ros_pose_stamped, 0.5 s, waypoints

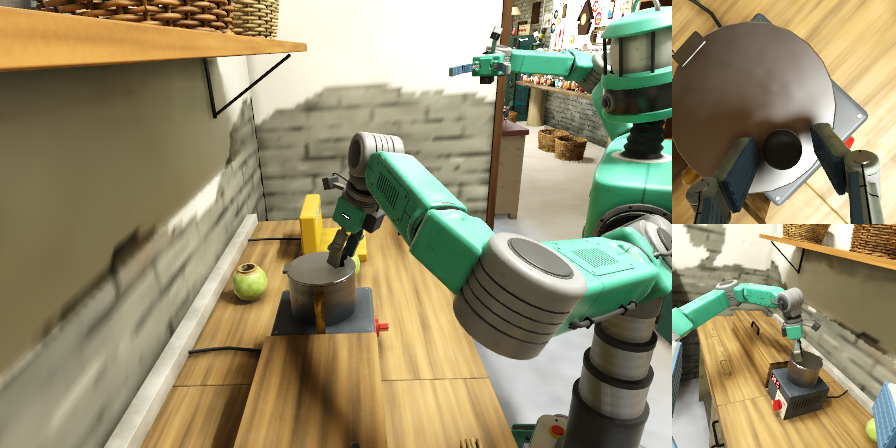R 414 -98 1403, -9 99 -7, 100 9 -1, 116. L 477 445 1110, 38 -1 -93, -1 -100 0, 40. Base. Camera 43 1036 1476, 56 -74 -38, -81 -58 -6
right_pose: {position: {x: 0.4143, y: -0.0984, z: 1.4030}, orientation: {x: -0.495, y: -0.539, z: -0.457, w: 0.505}}
right_gripper: {position: 0.1160}
left_pose: {position: {x: 0.4771, y: 0.4449, z: 1.1102}, orientation: {x: 0.981, y: -0.006, z: 0.192, w: 0.002}}
left_gripper: {position: 0.0399}
base: {forward: 0.0000, left: 0.0000, turn_left: 0.000}

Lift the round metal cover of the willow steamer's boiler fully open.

right_pose: {position: {x: 0.4142, y: -0.0988, z: 1.4030}, orientation: {x: -0.495, y: -0.539, z: -0.457, w: 0.506}}
left_pose: {position: {x: 0.4787, y: 0.4449, z: 1.1059}, orientation: {x: 0.981, y: -0.006, z: 0.193, w: 0.002}}
left_gripper: {position: 0.0199}
base: {forward: 0.0000, left: 0.0002, turn_left: 0.000}
